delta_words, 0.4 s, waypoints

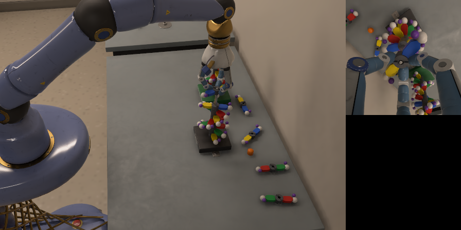R 130 666 819, 4 100 -5, -55 6 83, 17, tips 0 -22 146, 13 9 145, -10 6 145. Base. Camera 1675, 0 69 72, 100 0 0

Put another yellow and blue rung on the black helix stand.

R left 1 down 18 close 15t500510496i497492497m499497500 B500500500
